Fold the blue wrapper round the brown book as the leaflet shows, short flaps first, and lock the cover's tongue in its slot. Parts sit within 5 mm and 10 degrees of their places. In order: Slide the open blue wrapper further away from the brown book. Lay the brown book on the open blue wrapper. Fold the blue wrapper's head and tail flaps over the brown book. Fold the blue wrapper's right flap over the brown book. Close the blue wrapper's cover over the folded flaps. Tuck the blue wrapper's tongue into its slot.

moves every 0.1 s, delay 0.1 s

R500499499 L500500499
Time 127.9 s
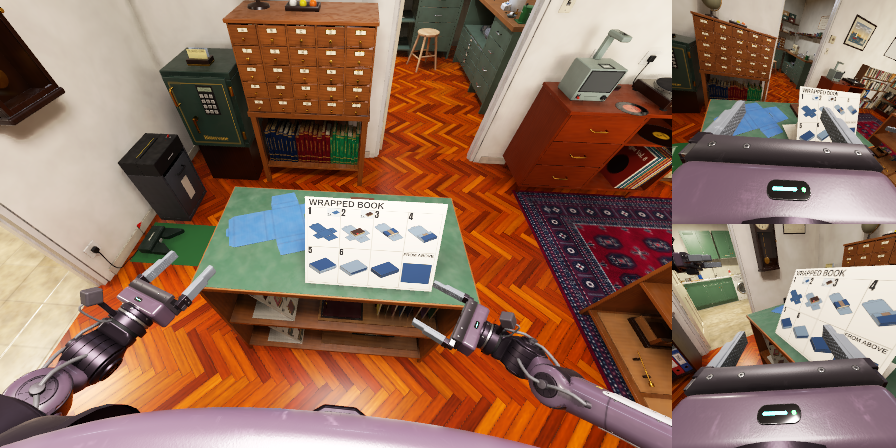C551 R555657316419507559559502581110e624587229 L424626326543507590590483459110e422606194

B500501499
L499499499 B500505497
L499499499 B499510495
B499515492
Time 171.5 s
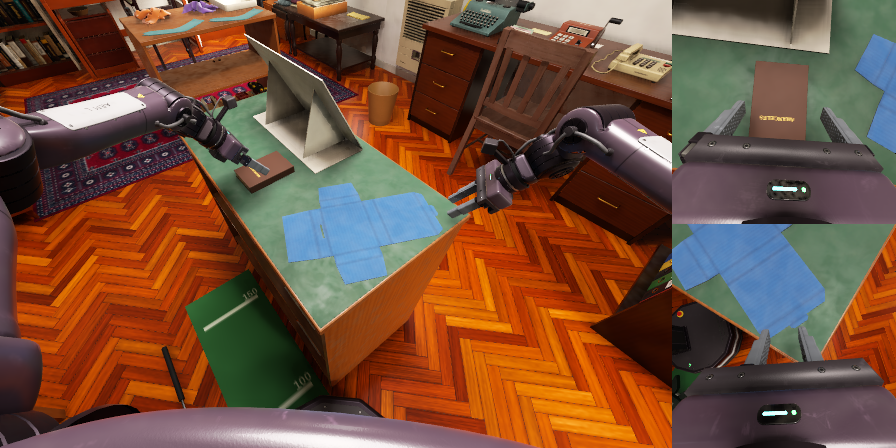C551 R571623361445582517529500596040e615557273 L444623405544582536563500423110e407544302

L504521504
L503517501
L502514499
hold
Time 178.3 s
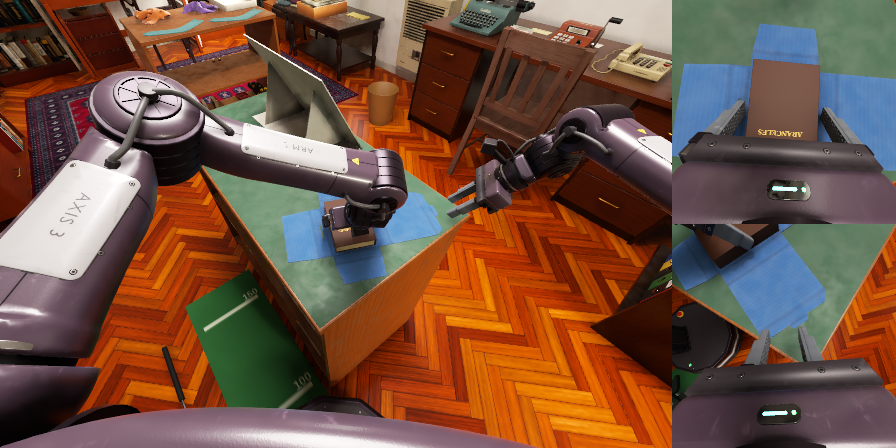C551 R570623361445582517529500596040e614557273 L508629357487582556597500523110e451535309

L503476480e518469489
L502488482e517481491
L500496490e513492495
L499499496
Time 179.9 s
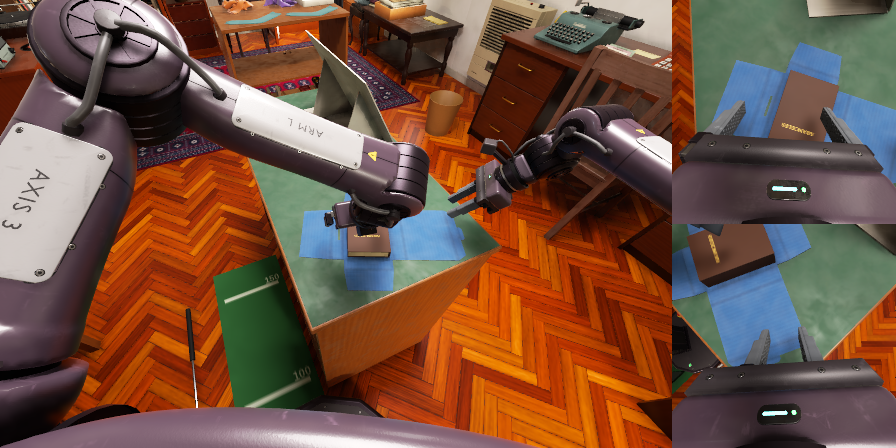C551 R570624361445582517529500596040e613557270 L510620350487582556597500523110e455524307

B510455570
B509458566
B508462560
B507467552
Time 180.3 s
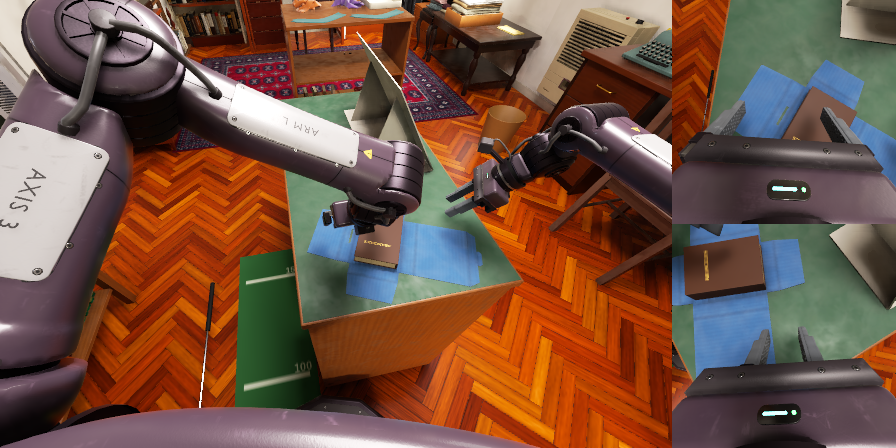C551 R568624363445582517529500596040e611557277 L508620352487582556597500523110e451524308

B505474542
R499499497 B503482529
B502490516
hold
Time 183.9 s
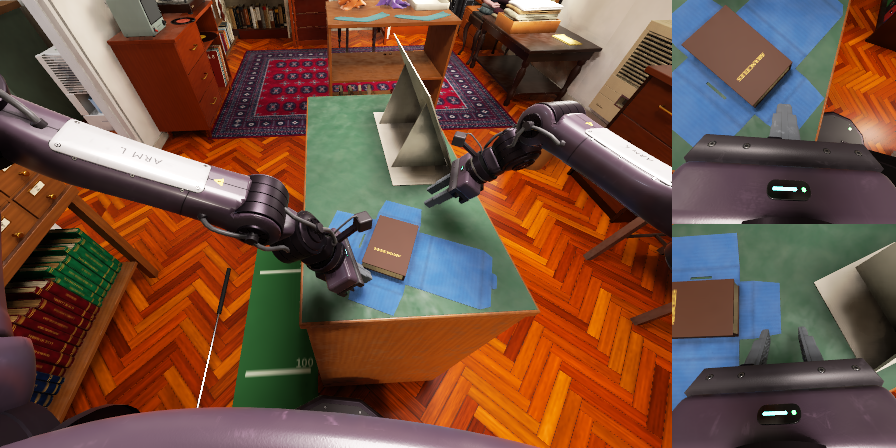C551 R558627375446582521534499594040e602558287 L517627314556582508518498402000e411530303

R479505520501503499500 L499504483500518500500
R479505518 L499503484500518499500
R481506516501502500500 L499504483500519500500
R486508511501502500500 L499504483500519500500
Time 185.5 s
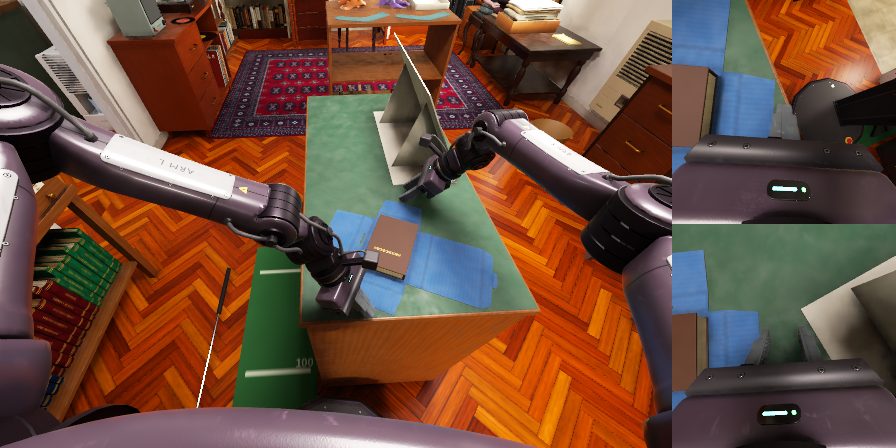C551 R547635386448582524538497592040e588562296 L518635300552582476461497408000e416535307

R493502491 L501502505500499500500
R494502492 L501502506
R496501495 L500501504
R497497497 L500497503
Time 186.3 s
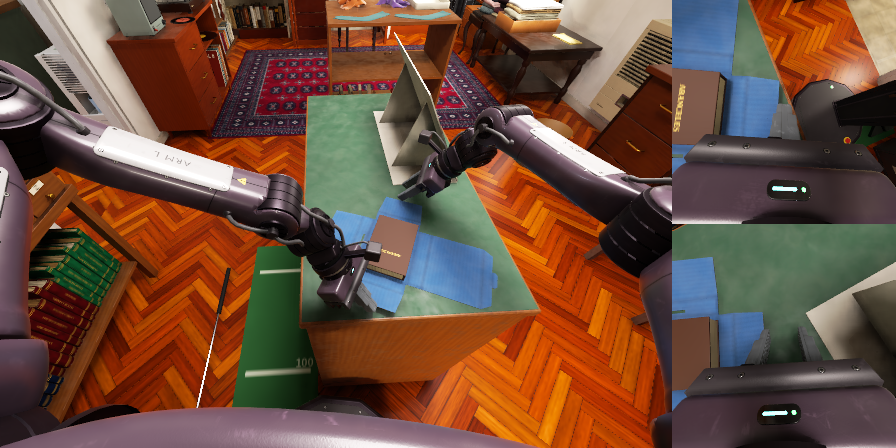C551 R545629384448582525538497592039e592560293 L518630302552582475462496408000e416533306

R496491493 L500491505
R497494493 L501493506
R496494492 L501494507
R496495491 L502494508
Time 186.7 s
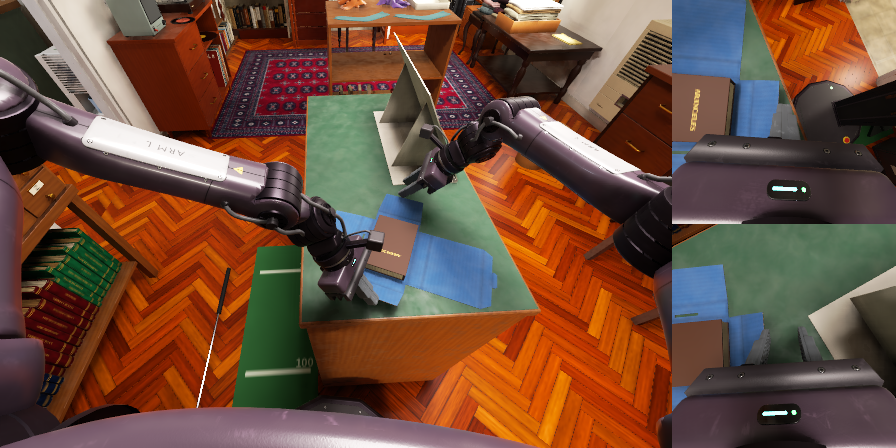C551 R545626382448582525538497592039e595559292 L519626304552582475462496408000e415531305

R496497493 L501496506
R500505503 L497504495
R504513513 L493513485
R504521512 L493521487
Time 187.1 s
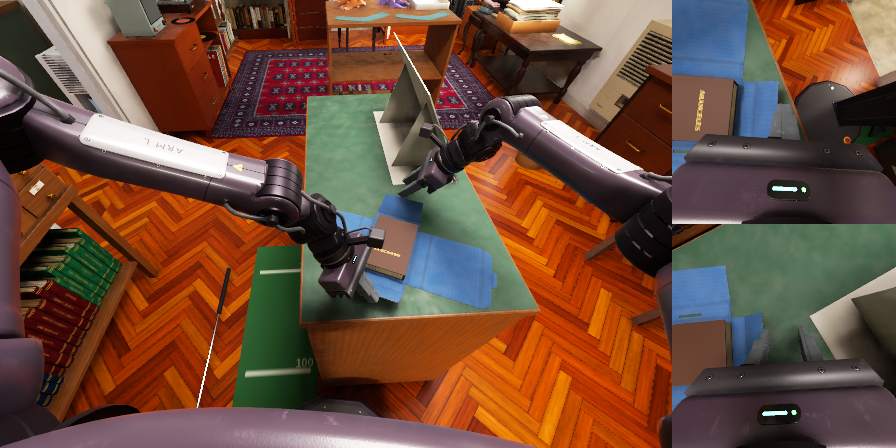C551 R545627383448582524538497592040e594559292 L519627303552582476462497407000e415531305

R502523505 L495524493
R499516497 L499517499
R497505492 L501506504
R498494492 L501495505e513494504
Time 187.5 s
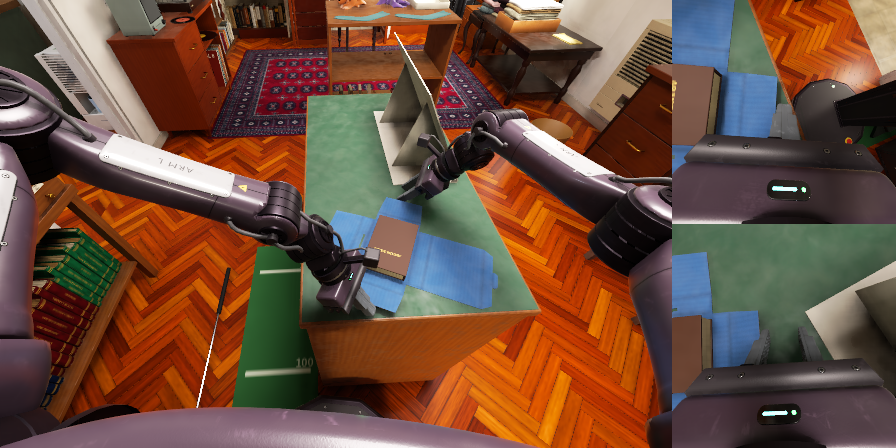C551 R546634384448582524538497592040e590562294 L518634301552582476462497407000e416536307

R497487493 L501487505
R495484490 L502484509
R493485486 L503484513
R491487480 L505486519
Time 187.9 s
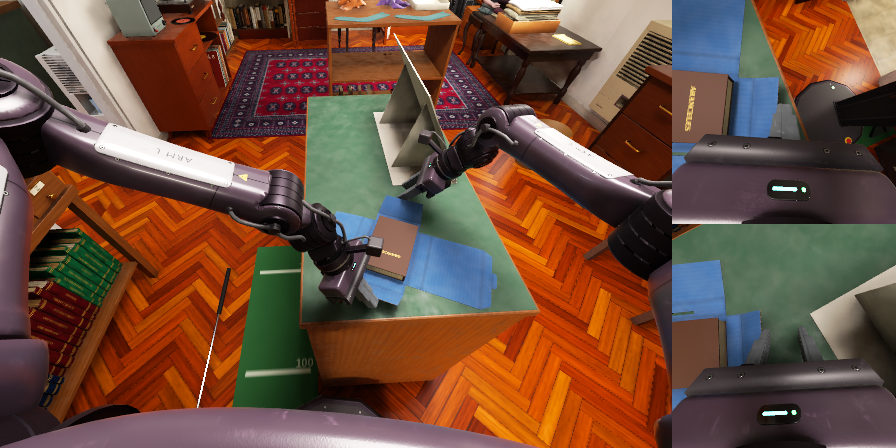C551 R544628380448582524538497592040e595560291 L520628305552582476462497408000e416532306

R490490476 L507490522
R489496476 L508495524
R490500478 L507499521
R494501486 L503501512
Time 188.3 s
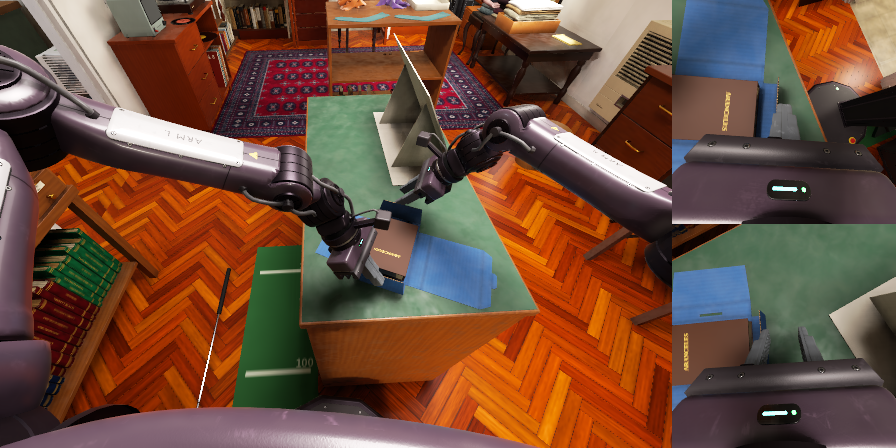C551 R541625372448582524538497592040e601561287 L523625314552582476462497407000e419531307

hold
hold
hold
hold
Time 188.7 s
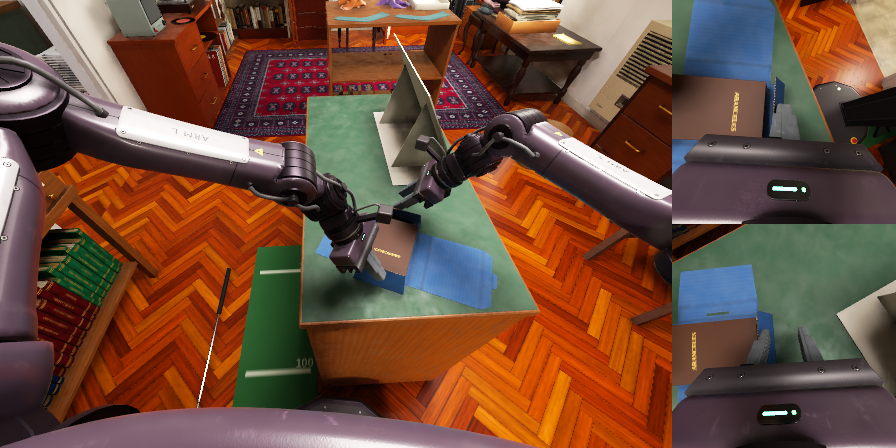C551 R540625370448582524538497592040e604562285 L523625315552582476462497407000e421532307

hold
R498501498
hold
hold
hold
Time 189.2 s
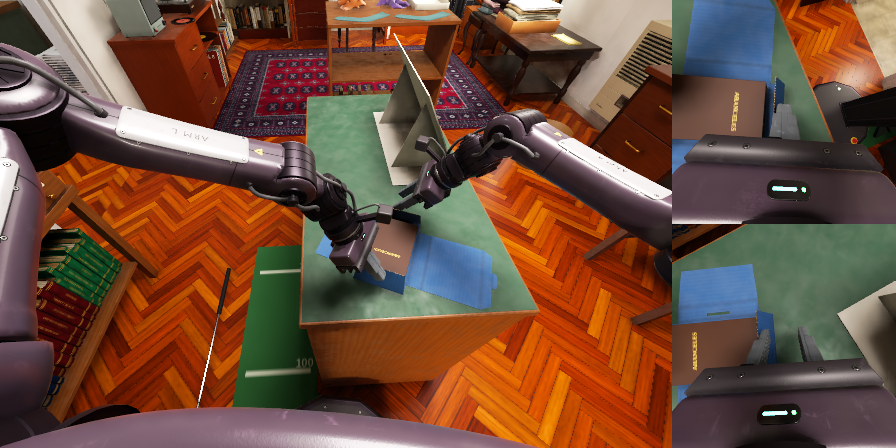C551 R540625369448582524538497592040e604562285 L523625316552582476462497407000e421532307

R499509500 L498509497
R500518503 L498518494
R501522505500499499500 L497522492
R501519506 L496520493
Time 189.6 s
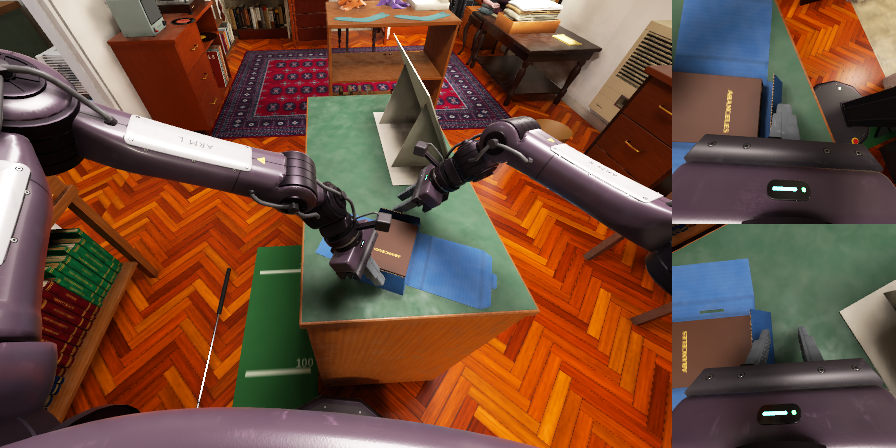C551 R540631371448582524537497593040e602564286 L523631314552582476462497407000e421535309

R501515503500500500500 L496515494
R500510500 L498509496
R498506496 L499504500
R497502494 L500501503
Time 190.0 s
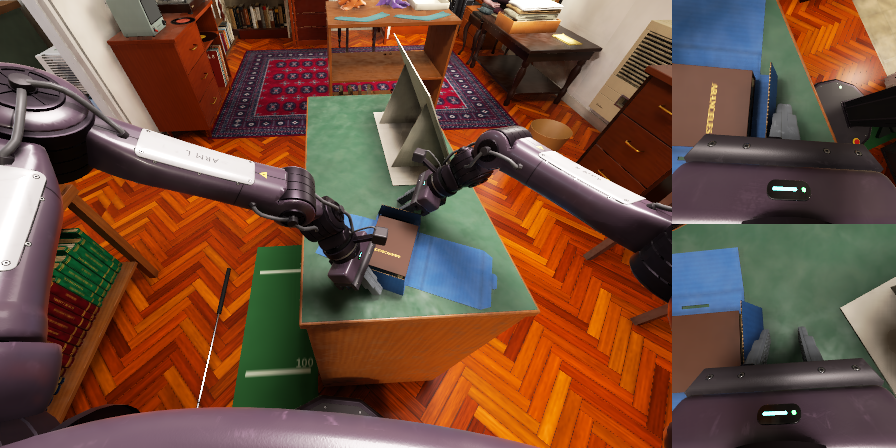C551 R541635372448582524537497593039e601565287 L523635312552582476462497408000e422537309

R497498494 L501497504
R497493495 L501493504
R496489494 L501489506
R495489491 L502488508
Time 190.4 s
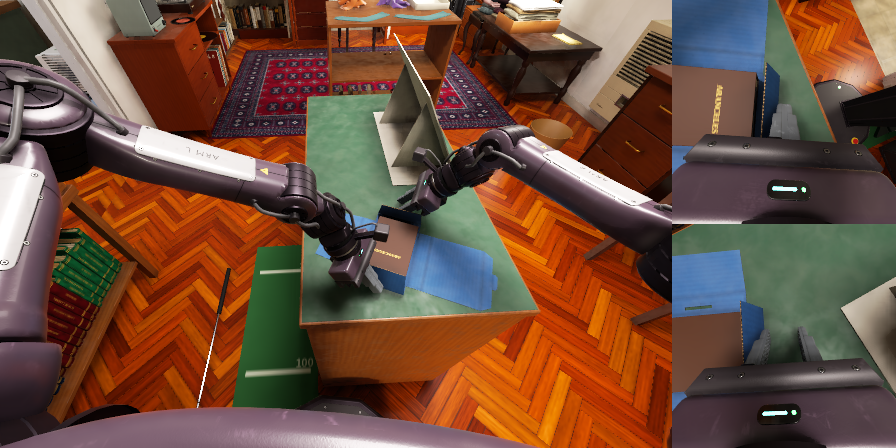C551 R541633371448582524538496593039e602564285 L523633313552582475462496408000e422536309

R494491489 L502490510
R494494488 L503493511
R493497487 L503496512
R494499487 L503498511
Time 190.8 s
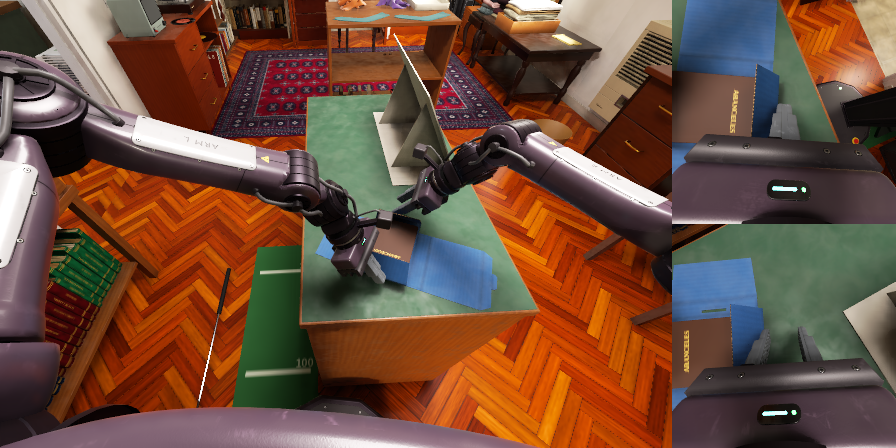C551 R539629368448582524538496593039e604563284 L524630317552582476462497408000e422534309

R497500496 L499499502
R501498506 L496497493
R501490505 L496489494
R498481499 L498482499
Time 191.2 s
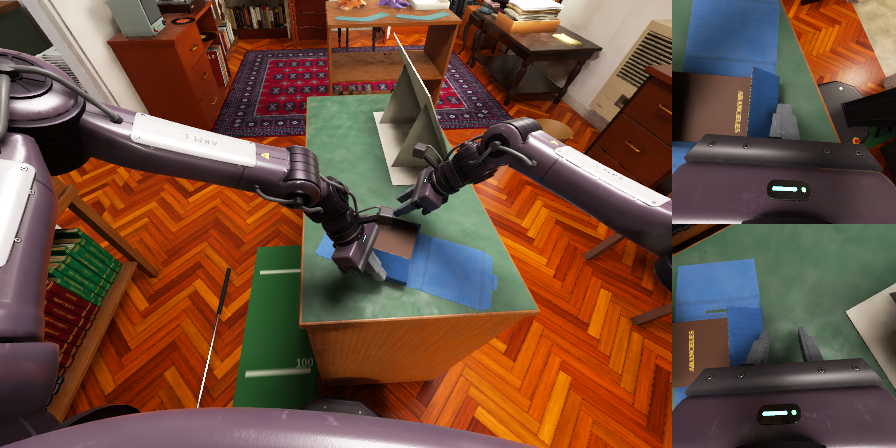C551 R539628368448582523537497593040e604563284 L524628317552582476462497407000e422534308

R496484490 L502485507
R493494482 L505494514e521496504
R492503482 L506503516
R493509485 L505509515
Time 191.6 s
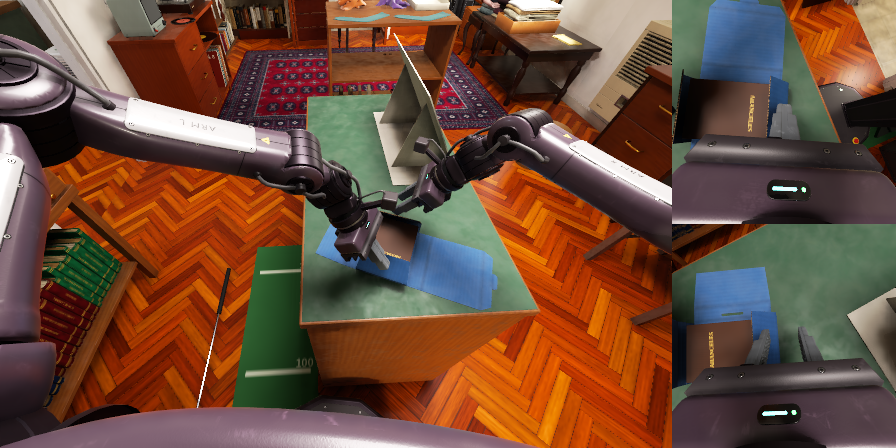C551 R538623363448582524537497593040e607561282 L526623321552582476462497407000e423530308

R495512487 L503514511
R496513486499499500500 L501516507
R498509476498498501500 L500512504
R500503464498498501520 L500505504
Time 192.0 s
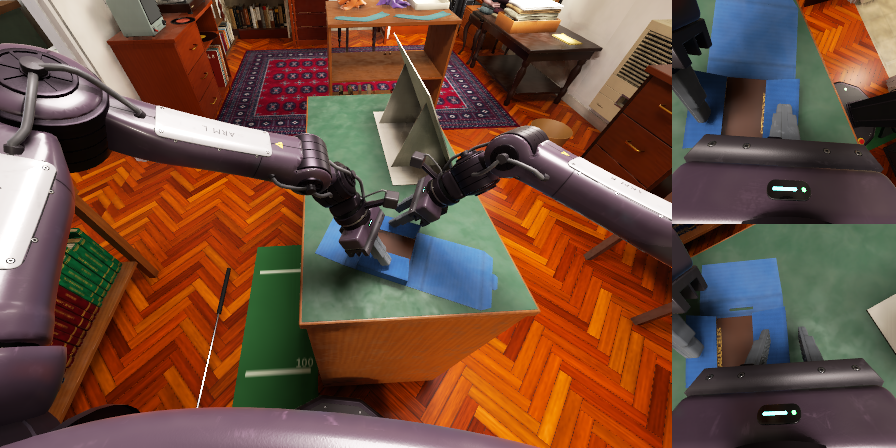C551 R536628356447582522537498593040e609564279 L528628326552582476462497408000e428534310

R504500457 L499503502
R507500460
R505501476
R500501491
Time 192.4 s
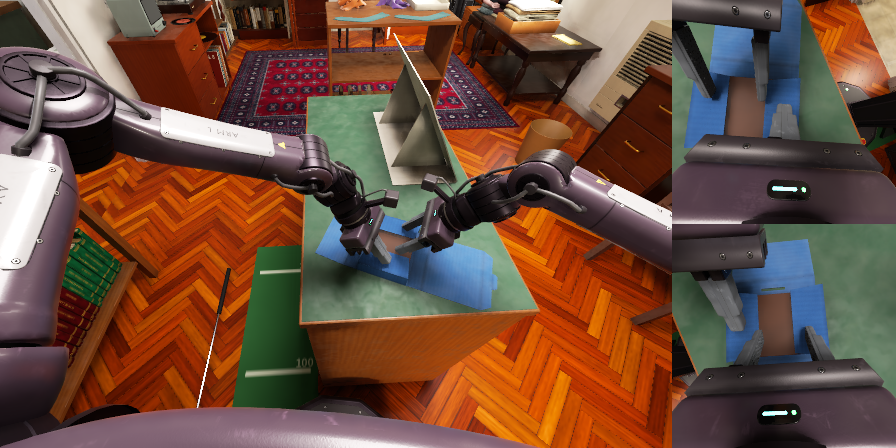C551 R538627340447582521536499593060e618564267 L528628327553582476462497407000e428534311

R499502494
R500503490
R500505492
R500507497 L498502499500499500500
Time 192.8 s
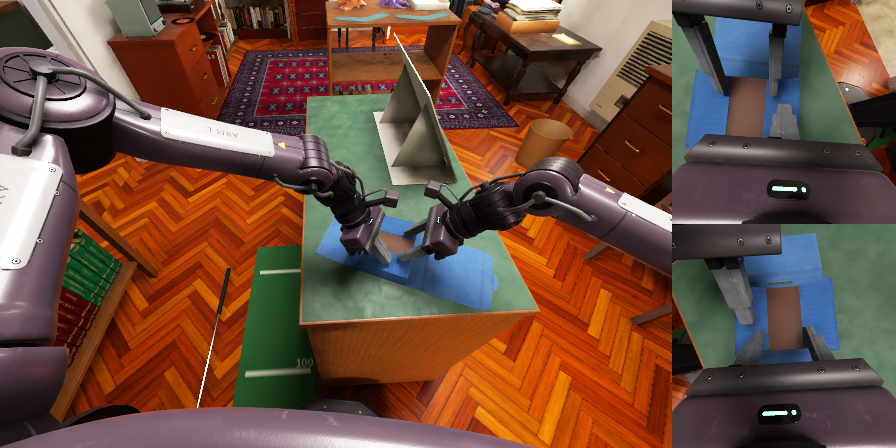C551 R539628337447582521535499594060e619564265 L528628327553582476462497407000e428534310

R499507499 L497497500501494500500
L496492502501488499500
L492492505501485499500
L487496508501483499500
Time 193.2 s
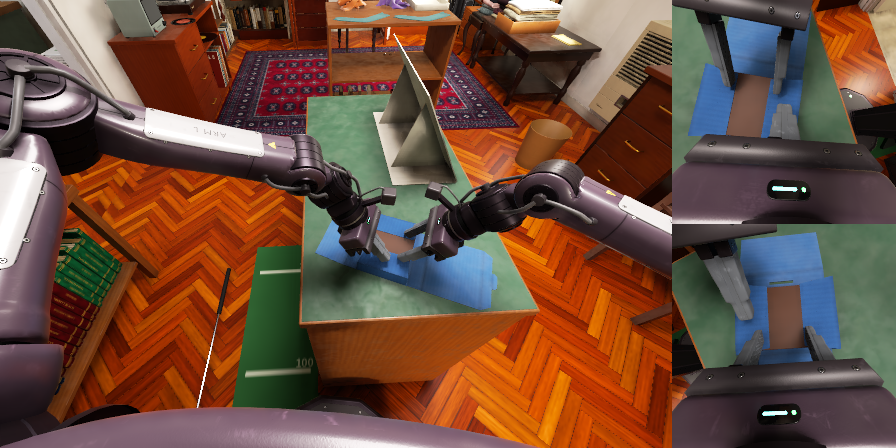C551 R539629337446581521535500594060e619564265 L527626329556581486477499403000e422534309

L485499509502482498500
L484501509502482498500
L484502509501483498500
L484503509501483498500
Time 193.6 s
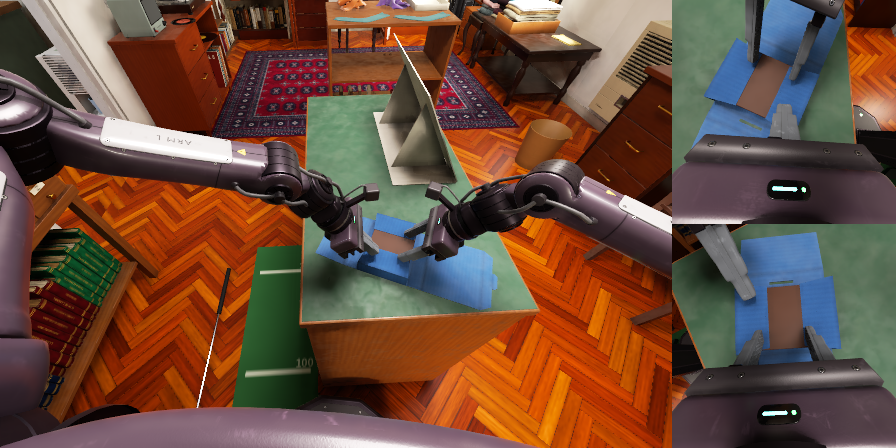C551 R539628337446581521535500594060e620564265 L521626332560580502501501400000e414536307

L484503509502482498500
L484502509502482498500
L483502509501483499500e498501499
L483503509501483499500e499500500
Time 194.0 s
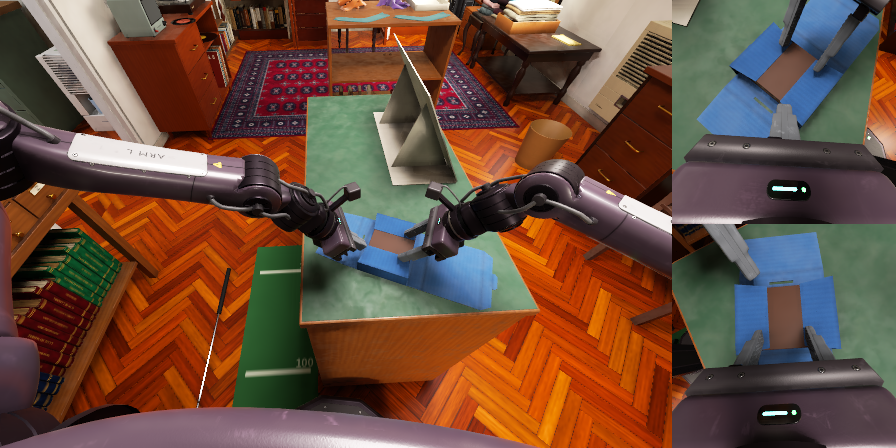C551 R539628337446581521535500594060e620564265 L513626337559578522531503405000e405538303

L483503510502482498500e499502500
L482503509502482498500
L482502509501483498500
L482502509501483498500
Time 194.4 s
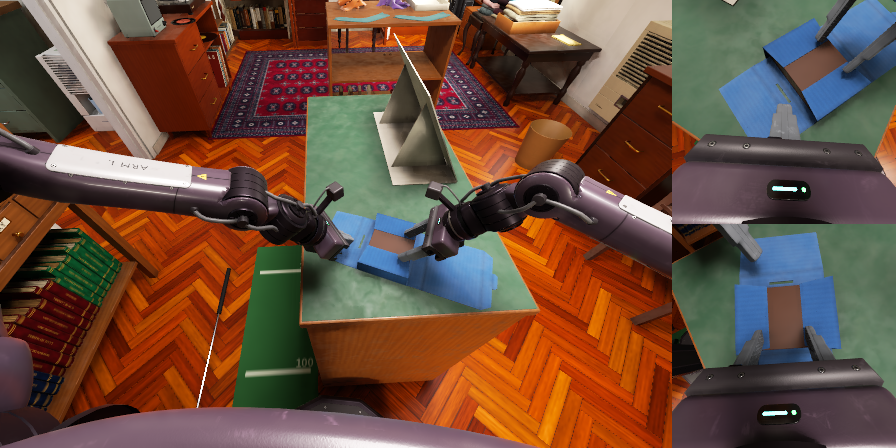C551 R539628337446581521535500594060e620564265 L506627341552576539556503417000e401540300

L482503509502482499500
L482503509502482499500
L481503508501483498500
L481503508501483498500
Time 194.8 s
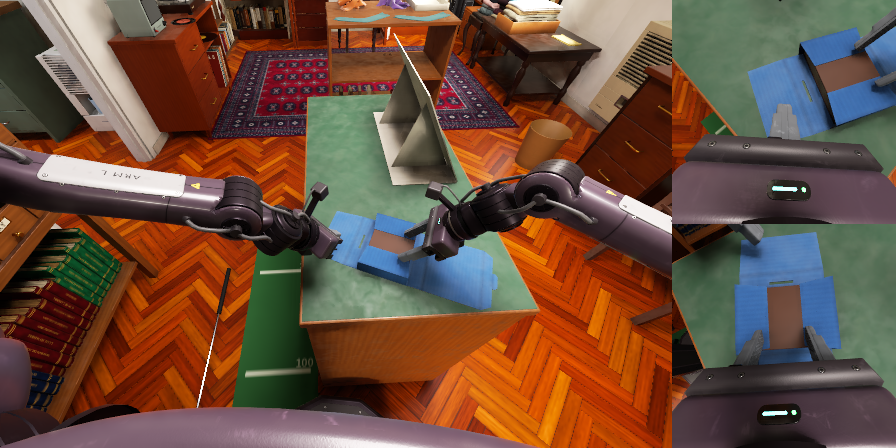C551 R539628337446581521535500594060e620564265 L499628345543574552574504433000e399542300

L481503508502482499500
L482503508502482499500e515499509
L482504508502483499500
L483507507501485499500
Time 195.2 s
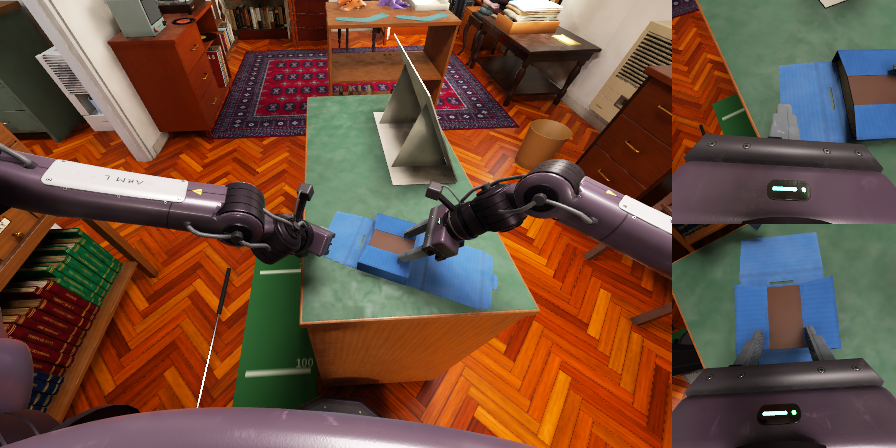C551 R539629337446581521535500594060e620564265 L491629349527571565591503459000e400543300

L489513504500491499500
L496517501
L498515500
L498510500
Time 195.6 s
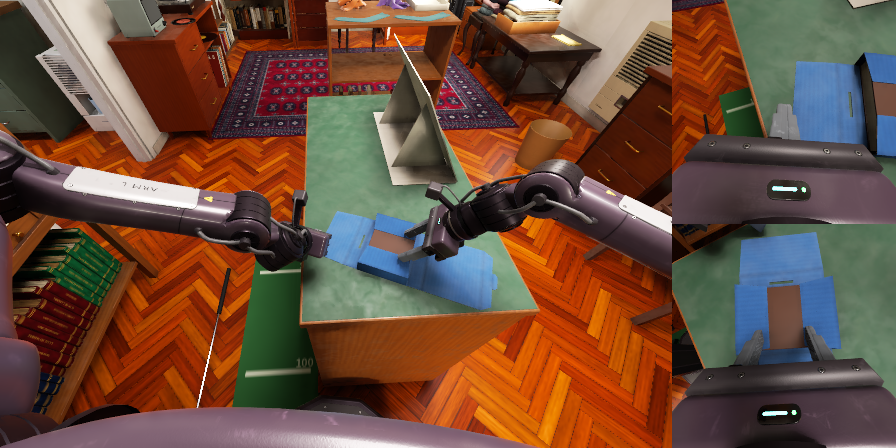C551 R539629337446581521535500594060e620564265 L488634350522571567594502466000e402546302

L498505499500500500500
hold
L498503499500500500500
hold
L499503499
L503503498
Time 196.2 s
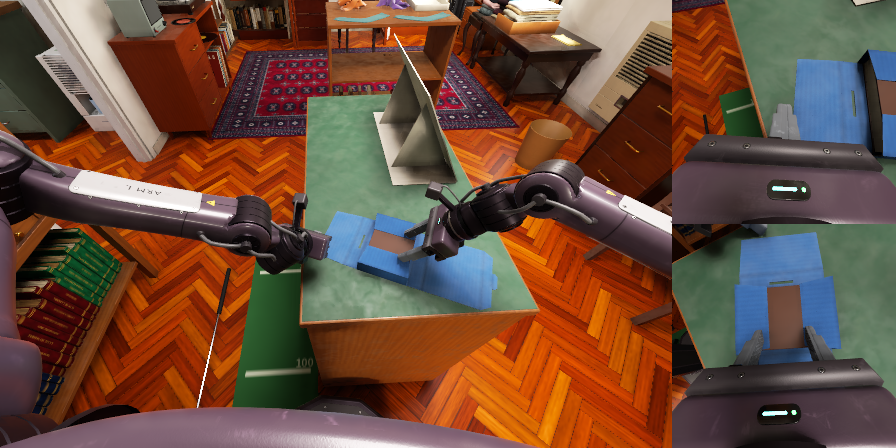C551 R539629337446581521535500594060e620564265 L488635350522570568594502467000e402547302

L506502497
L506502498
L503501499
L502496499
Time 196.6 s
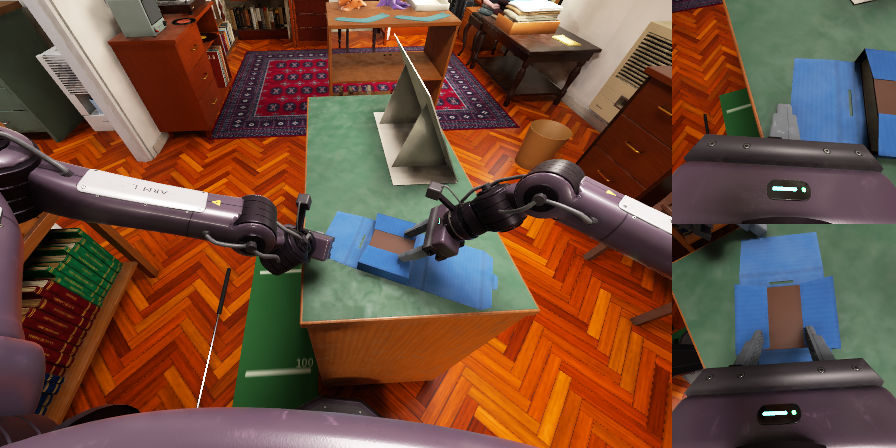C551 R539629337446582521536500593060e620564265 L490635350521571567594503467000e404547303

L502489499
L504484499
L505483498
L506484497e514492508
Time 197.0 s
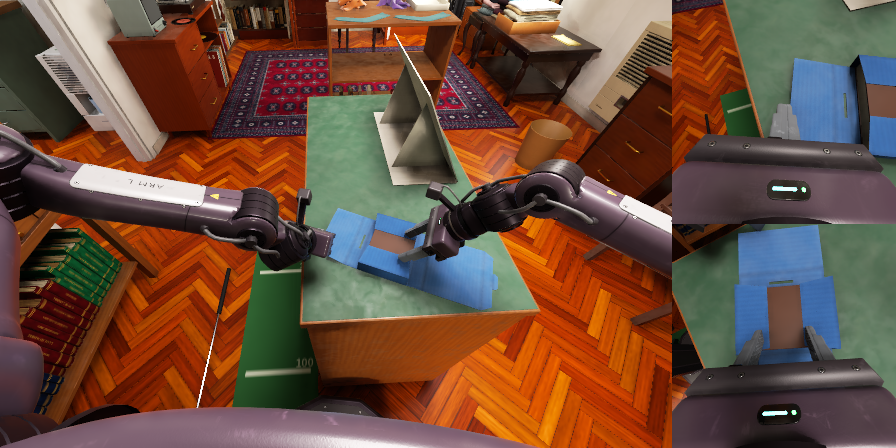C551 R539629337446582521536500593060e620564265 L490631349521571567594503467000e404546303

L507486497
L508489497
L505494498
L494505502
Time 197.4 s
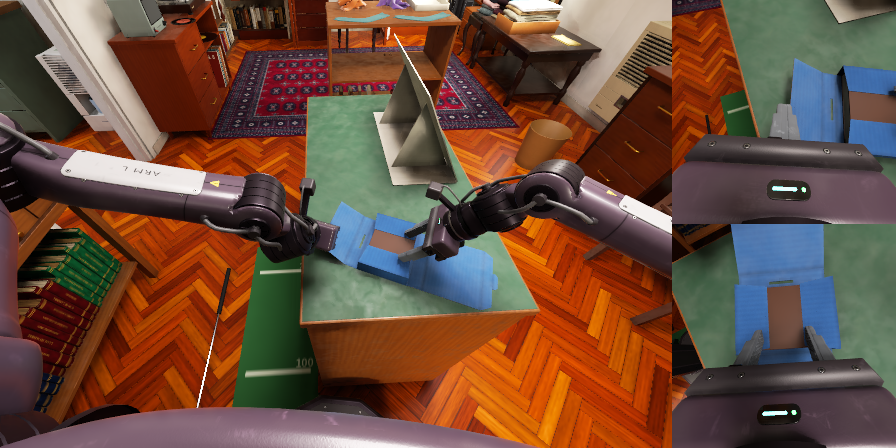C551 R539628337446581521536500593060e620564265 L493624348521571567594503467000e405543304

L484517506
L484526506
L492528503
L501519499
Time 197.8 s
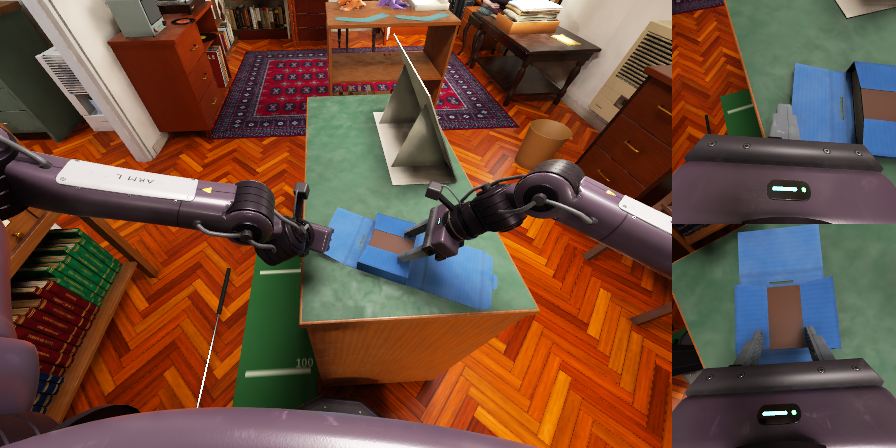C551 R539628337446581521536500593060e620564265 L489630350522571567594502467000e402545302

L505507497
L504496497
L503489497
L505485497
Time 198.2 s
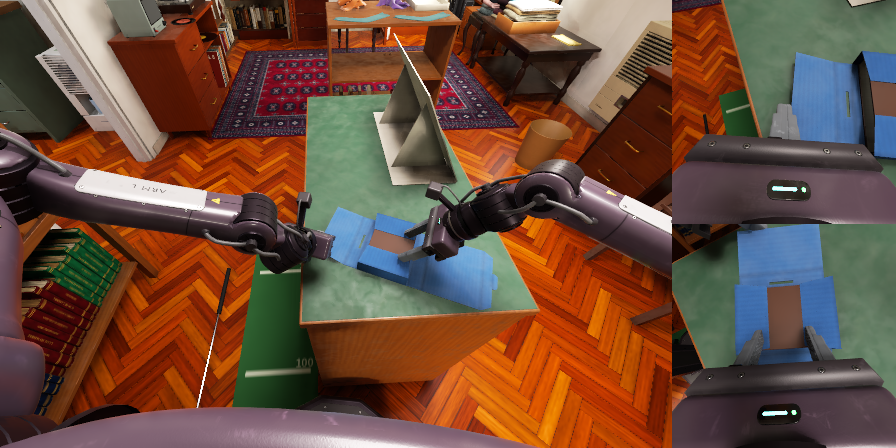C551 R539628337446581521536500593060e620564265 L490633350522571567594503467000e403547303

L507483496e517491509
L511482495
L514482494
L519485492
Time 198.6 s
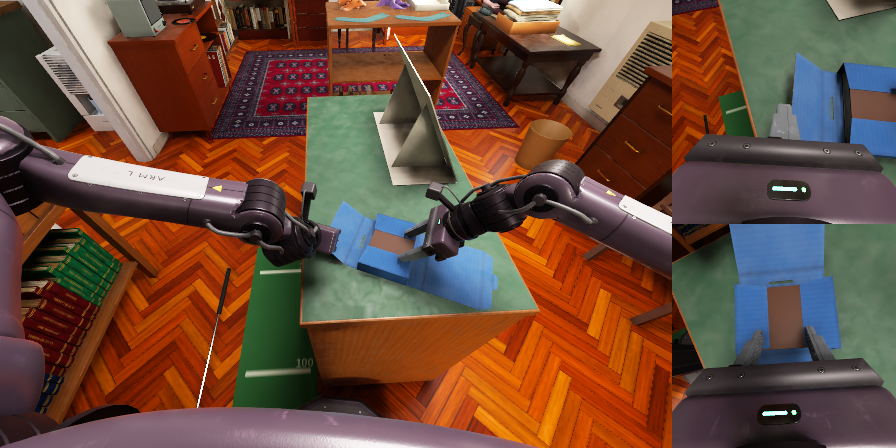C551 R539629337446581521536500593060e620564265 L495625348522571567594502467000e407543305

L523489491
L525495490
L524499490
L521502491
